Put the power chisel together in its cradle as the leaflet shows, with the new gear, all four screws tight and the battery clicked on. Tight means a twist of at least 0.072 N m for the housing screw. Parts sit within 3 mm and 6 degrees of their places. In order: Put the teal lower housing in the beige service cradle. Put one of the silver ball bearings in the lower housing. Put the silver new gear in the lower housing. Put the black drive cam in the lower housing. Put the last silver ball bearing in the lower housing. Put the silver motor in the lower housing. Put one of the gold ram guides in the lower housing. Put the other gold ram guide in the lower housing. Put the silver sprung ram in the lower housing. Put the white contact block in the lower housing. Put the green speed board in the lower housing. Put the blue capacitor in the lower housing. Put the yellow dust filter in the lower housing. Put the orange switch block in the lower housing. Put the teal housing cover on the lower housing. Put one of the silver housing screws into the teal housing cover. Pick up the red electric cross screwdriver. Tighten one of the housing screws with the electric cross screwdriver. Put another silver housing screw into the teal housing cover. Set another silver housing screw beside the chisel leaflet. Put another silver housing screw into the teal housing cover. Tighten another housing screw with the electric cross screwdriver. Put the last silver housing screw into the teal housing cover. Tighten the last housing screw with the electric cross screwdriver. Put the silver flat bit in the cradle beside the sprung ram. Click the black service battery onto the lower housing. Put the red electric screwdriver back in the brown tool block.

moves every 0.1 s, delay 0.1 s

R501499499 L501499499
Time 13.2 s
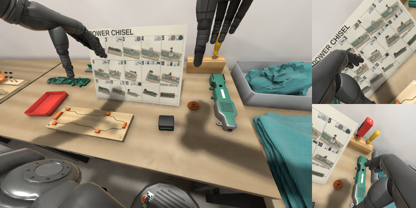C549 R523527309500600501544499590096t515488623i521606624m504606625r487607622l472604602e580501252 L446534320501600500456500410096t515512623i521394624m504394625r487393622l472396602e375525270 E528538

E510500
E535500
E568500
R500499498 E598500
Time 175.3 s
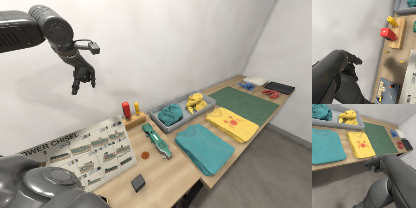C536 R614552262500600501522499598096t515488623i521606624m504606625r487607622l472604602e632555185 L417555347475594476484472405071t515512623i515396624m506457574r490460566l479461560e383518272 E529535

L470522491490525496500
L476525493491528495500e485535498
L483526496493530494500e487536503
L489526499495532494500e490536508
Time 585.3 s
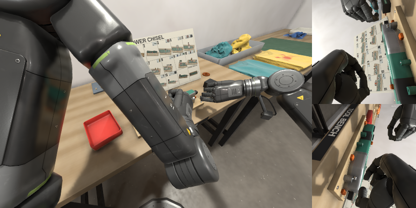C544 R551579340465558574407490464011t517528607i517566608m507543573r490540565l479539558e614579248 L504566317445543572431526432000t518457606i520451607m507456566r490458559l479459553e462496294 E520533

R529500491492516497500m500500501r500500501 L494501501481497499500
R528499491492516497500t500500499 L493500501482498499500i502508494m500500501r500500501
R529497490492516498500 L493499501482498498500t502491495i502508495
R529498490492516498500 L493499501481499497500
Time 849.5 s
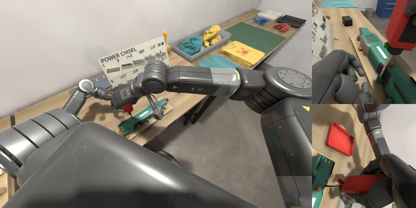C558 R468598310482591538407497464029t515524624i520568626m506569625r488568622l472563609e574552291 L456632320539574445419500442005t517468607i518439608m506457574r490459566l479461559e395607261 E526557

R502502500
hold
hold
hold
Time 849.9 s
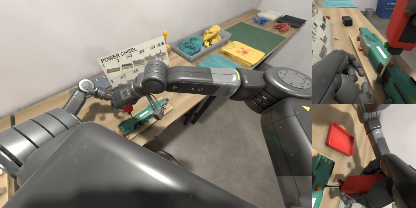C558 R468598310482591538407497464029t515524624i520568626m506569625r488568622l472563609e574552291 L456632320539574445419500442005t517468607i518439608m506457574r490459566l479461559e395607261 E526557

hold
hold
hold
hold
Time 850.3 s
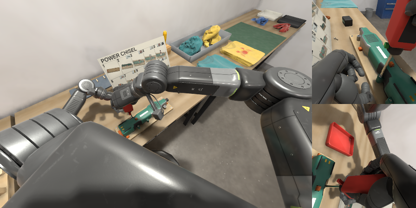C558 R468598310482591538407497464029t515524624i520568625m506569625r488568622l472563609e574552291 L456632320539574445419500442005t517468607i518439608m506457574r490459566l479461559e395607261 E526557

hold
hold
hold
hold
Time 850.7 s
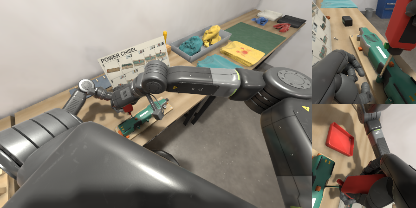C558 R468598309482591538407497463029t514524624i521568625m506569625r488569622l472563609e574552291 L456632320539574445419500442005t517468607i518439608m506457574r490459566l479461559e395607262 E526557

hold
hold
Rt506537485l501501500
hold
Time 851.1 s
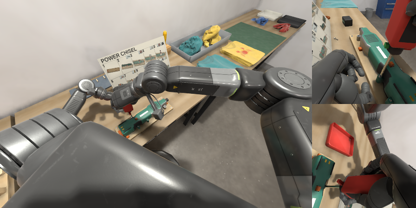C558 R468598310482591538407497464030t514524624i521568626m506569625r488569622l472563609e574552291 L456632320539574445419500442005t517468607i518439608m506457574r490459566l479461559e395607261 E526557

hold
Rm499488496l501499500
hold
hold
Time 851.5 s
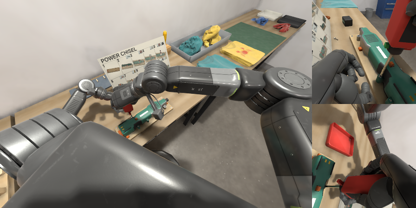C558 R468598310482591538407497464030t514524624i520568626m505569625r488569622l473563609e574552291 L456632320539574445419500442005t517468607i518439608m506457574r490459566l479461559e395607262 E526557

hold
hold
hold
hold
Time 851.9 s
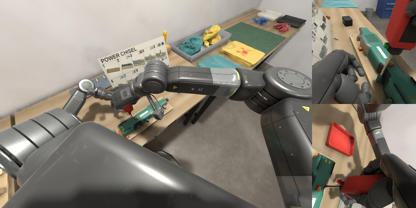C558 R468598310482591538407497464030t514524624i520568626m505569625r488569622l473563609e574552291 L456632320539574445419500442005t517468607i518439608m506457574r490459566l479461559e395607262 E526557

hold
hold
hold
hold
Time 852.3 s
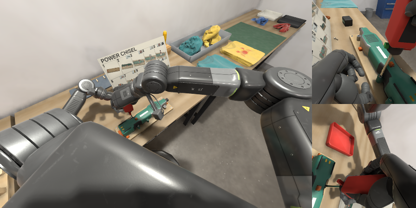C558 R468598310482591538407497463030t514523624i521568626m505569625r488569622l473563609e574552291 L456632320539574445419500442005t517468607i518439608m506457574r490459566l479461559e395607261 E526557

hold
hold
hold
hold
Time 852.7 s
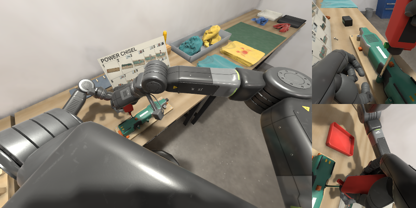C558 R468598310482591538407497464030t514523624i521568626m505569625r488569622l473563609e574552291 L456632320539574445419500442005t517468607i518439608m506457574r490459566l479461559e395607261 E526557

hold
hold
hold
Rt506538485i499478492l501501500
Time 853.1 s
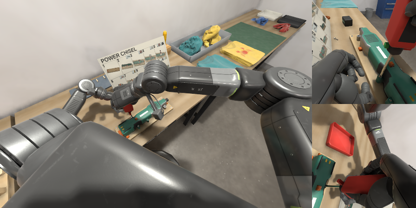C558 R468598310482591538407497464030t514523624i521568626m505569625r488569622l473563609e574552291 L456632320539574445419500442005t517468607i518439608m506457574r490459566l479461559e395607261 E526557

hold
hold
hold
hold
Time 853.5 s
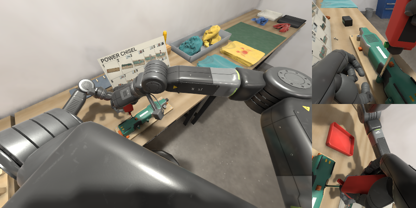C558 R468598310483591538407497464030t516523624i519568625m505568625r488568622l473563609e574552291 L456632320539574445419500442005t517468607i518439608m506457574r490459566l479461559e395607261 E526557

hold
Ri500479493r500496499l500499500
hold
hold
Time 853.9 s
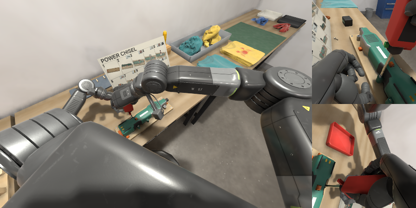C558 R468598310483591538407497464030t516523624i519568625m505568625r488569622l473563610e574552291 L456632320539574445419500442005t517468607i518439608m506457574r490459566l479461559e395607262 E526557

Rt504538485l501501500
hold
hold
hold
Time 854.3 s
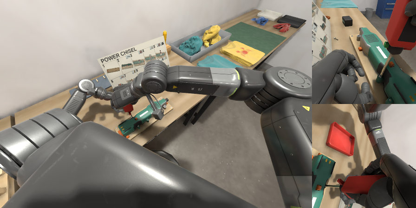C558 R468598310483591538407498464030t515523624i518568625m505569625r488569622l473564610e574552291 L456632320539574445419500442005t517468607i518439608m506457574r490459566l479461559e395607261 E526557

hold
hold
hold
Rt504539485i501479493l500499499
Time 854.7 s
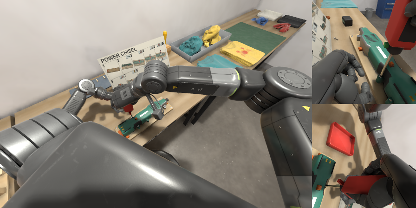C558 R468598310483591538407497464031t515523624i518568625m505569625r488569622l473564610e574552291 L456632320539574445419500442005t517468607i518439608m506457574r490459566l479461559e395607261 E526557

hold
hold
hold
hold
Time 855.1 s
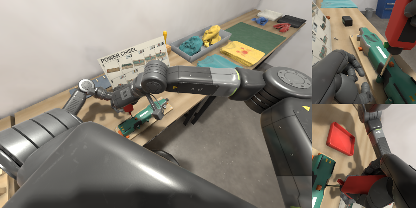C558 R468598310483591538407498464031t514523624i518568625m505569625r488570622l472564609e574552291 L456632320539574445419500442005t517468607i518439608m506457574r490459566l479461559e395607261 E526557

hold
hold
hold
hold
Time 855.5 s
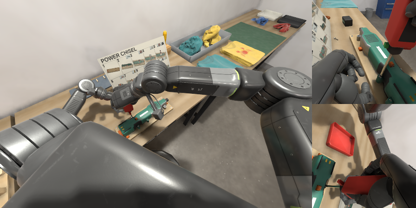C558 R468598310482591538407497464031t514522624i518568625m505569625r488570622l472563609e574552291 L456632320539574445419500442005t517468607i518439608m506457574r490459566l479461559e395607261 E526557

hold
hold
hold
hold
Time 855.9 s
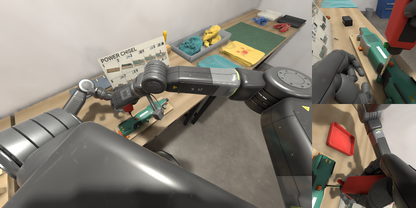C558 R468598310483591538407497464031t514522624i518568625m505569625r488570622l472563609e574552291 L456632320539574445419500442005t517468607i518439608m506457574r490459566l479461559e395607261 E526557

R501501500
R501502500
hold
R501504501
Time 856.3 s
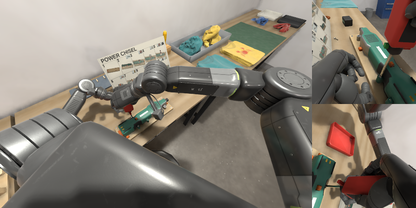C558 R468598310482591538407497463031t513522624i518568625m505569625r488570622l472563609e574552291 L456632320539574445419500442005t517468607i518439608m506457574r490459566l479461559e395607262 E526557

hold
hold
hold
hold
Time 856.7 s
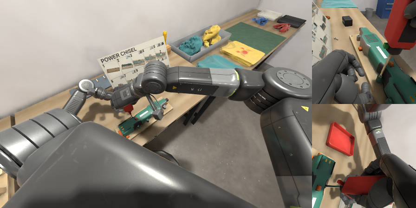C558 R467598310482591538407497463031t513522624i518568625m505569625r488571622l472563609e574552291 L456632320539574445419500442005t517468607i518439608m506457574r490459566l479461559e395607262 E526557

hold
hold
hold
hold
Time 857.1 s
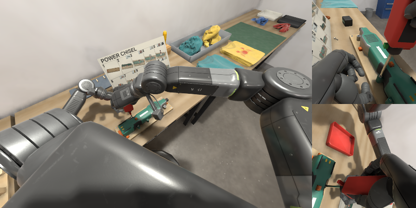C558 R467598310482591538407497463032t512522624i518568625m505569625r488571622l472563609e574552291 L456632320539574445419500442005t517468607i518439608m506457574r490459566l479461559e395607262 E526557

hold
hold
hold
hold
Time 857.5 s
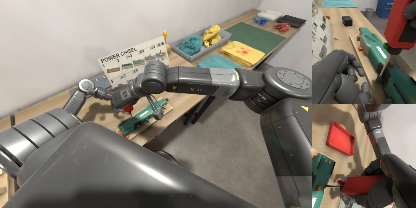C558 R467598310482591538407497463032t512521624i518568625m505569625r488571622l472563609e574552291 L456632320539574445419500442005t517468607i518439608m506457574r490459566l479461559e395607262 E526557

hold
Rt506539485i502480493m500489496
hold
hold
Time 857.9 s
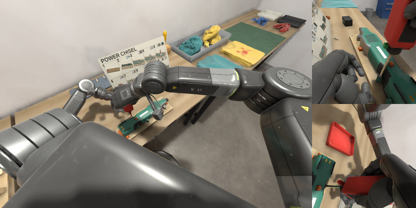C558 R467598310482591538407497463032t512521624i520567625m505569625r488571622l472563609e574552291 L456632320539574445419500442005t517468607i518439608m506457574r490459566l479461559e395607262 E526557

hold
hold
hold
hold
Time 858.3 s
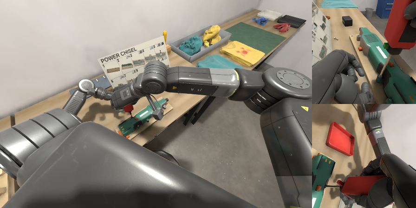C558 R467599310482591538407497463032t511521624i520567625m505569625r488572622l472563609e574552291 L456632320539574445419500442005t517468607i518439608m506457574r490459566l479461559e395607262 E526557

hold
hold
hold
hold
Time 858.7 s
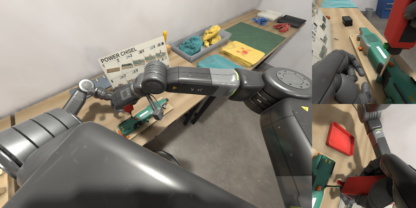C558 R467599310482591538407497463032t511521624i521567625m505569625r488572622l472563609e574552291 L456632320539574445419500442005t517468607i518439608m506457574r490459566l479461559e395607262 E526557

hold
hold
hold
hold
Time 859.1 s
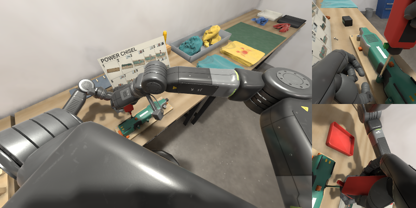C558 R467599310482591538407497463032t511521624i521567625m505569625r488572622l472563609e574552291 L456632320539574445419500442005t517468607i518439608m506457574r490459566l479461559e395607262 E526557

hold
hold
hold
hold
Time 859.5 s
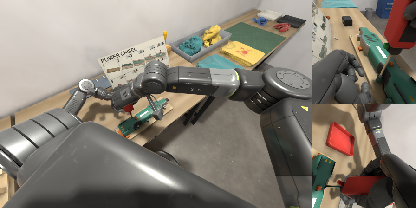C558 R467599310482591538407497464033t511521624i521567625m505570625r488572622l472563609e574552291 L456632320539574445419500442005t517468607i518439608m506457574r490459566l479461559e395607262 E526557

hold
hold
hold
hold
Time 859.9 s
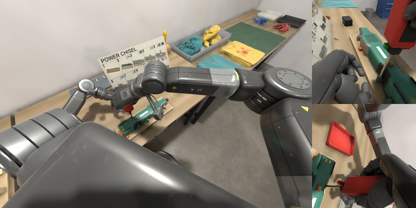C558 R467599310482591538407497464033t511520624i521567625m505570625r488572622l472563609e574552291 L456632320539574445419500442005t517468607i518439608m506457574r490459566l479461559e395607262 E526557

hold
hold
hold
hold
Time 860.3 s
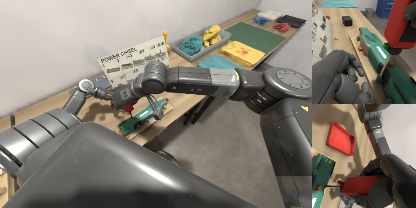C558 R467599310482591538407497464033t511520624i521567625m505570625r488572622l472563609e574552291 L456632320539574445419500442005t517468607i518439608m506457574r490459566l479461559e395607262 E526557

hold
hold
R501501501
R501497500
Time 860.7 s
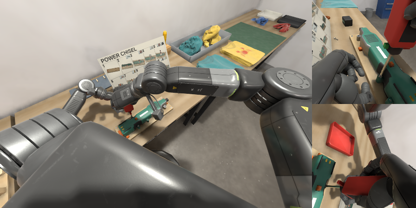C558 R467599310482591538407497464033t511520624i521567625m505570625r488572622l472563609e574552291 L456632320539574445419500442005t517468607i518439608m506457574r490459566l479461559e395607262 E526557

R502493500
R501488500
R501483500
R500480499
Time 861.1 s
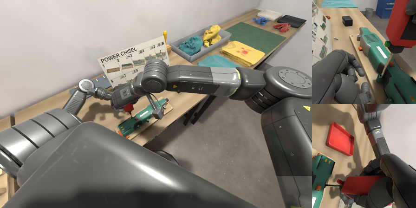C558 R468596310483591538407497464033t514520624i521568625m505570625r488570622l473563609e574550291 L456632320539574445419500442005t517468607i518439608m506457574r490459566l479461559e395607261 E526557

R499480499
R499483499e496485501
R500487500
hold
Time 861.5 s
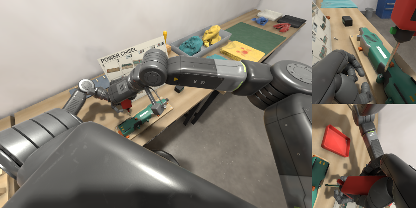C558 R467589309483591538407497464033t514520624i521568625m505570625r488570622l473563609e574545291 L456632320539574445419500442005t517468607i518439608m506457574r490459566l479461559e395607261 E526557

R501496500500500500500t503540485m500489497r501494498
hold
hold
R503497495501500499500e498491500
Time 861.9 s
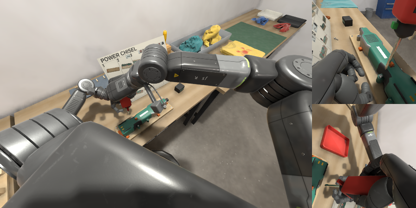C558 R467588310483591538407497464033t514520624i521568625m505570625r488570622l473563609e574545291 L456632320539574445419500442005t517468607i518439608m506457574r490459566l479461559e395607261 E526557

R505495491502500497500 Le499498500
R508494486502500497500t502540485r500495498
R511496482501500497500
R513496480501500498500
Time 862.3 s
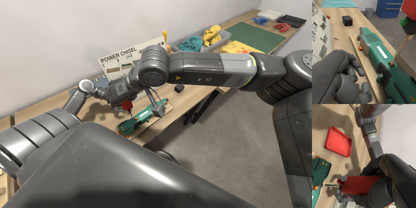C558 R470587305486591540407502464033t514520624i521568625m505570625r488570622l473563609e575540290 L456632320539574445419500442005t517468607i518439608m506457574r490459566l479461559e395607261 E526557

R515500481
R515503483
R514504486
R510510490e507503498
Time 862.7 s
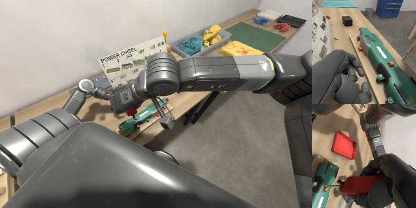C558 R475588298487591540407503464033t513520624i521568625m505570625r488571622l473563609e581540288 L456632320539574445419500442005t517468607i518439608m506457574r490459566l479461559e394607261 E526557

R506515496
R503514499t502540485r501495499
R502510499
hold
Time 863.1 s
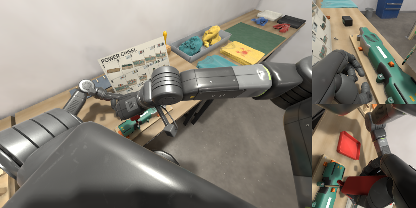C558 R477595297487591540407503464033t513520624i521568625m505570626r489571622l473563609e582543288 L456633320539574445419500441005t517468607i518439608m506457574r490459566l479461559e395607261 E526557

R501500499
hold
hold
R499500500
R497501500
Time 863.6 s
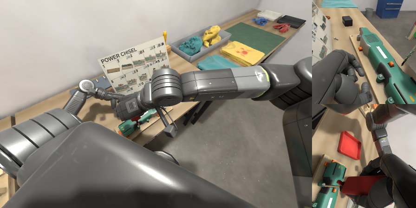C558 R477595297487591540407503464033t513520624i521568625m505570626r489571622l473563609e582544288 L456633320539574445419500442005t517468607i518439608m506457574r490459566l479461559e395607261 E526557

R497502499
R498501499
R499500500
hold
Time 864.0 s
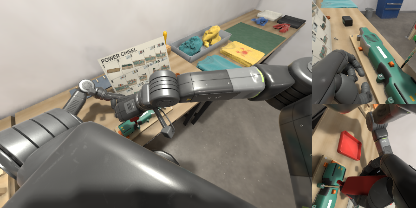C558 R475596297487591540407503464033t513520624i521568625m505570626r489571622l473563609e580544289 L456633320539574445419500442005t517468607i518439608m506457574r490459566l479461559e395607261 E526557

hold
R502499499
hold
R502499498
R501499497
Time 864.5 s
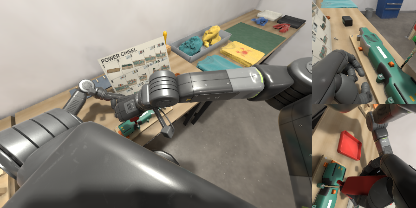C558 R475597297487591540407503464033t513520624i521568625m505570626r489571622l473563609e580545289 L456633320539574445419500442005t517468607i518439608m506457574r490459566l479461559e395607261 E526557

R501500498
R501501499e499507501
R501501499
R501501499t502540486i499479494m501488496e499512501
